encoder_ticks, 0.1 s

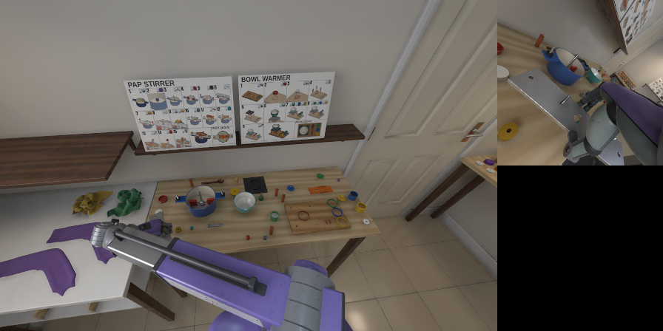R joints -43 79 180 -38 -105 118, 555 309 95, -3 -17 -98, 23 -96 16, 54, tips 18 13 109, 22 83 123, 3 81 123, -9 31 79, -18 32 70. Torso joints 708. Base. Camera 31 138 892, 66 -31 -69, -43 -90 0
1554,2942,180,1613,851,3385,54,18,13,109,22,83,123,3,81,123,-9,31,79,-18,32,70,708,0,0,2048

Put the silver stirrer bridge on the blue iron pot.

1581,2949,154,1571,927,3289,39,16,18,106,22,72,123,3,71,121,-9,31,78,-18,32,71,708,0,0,2048
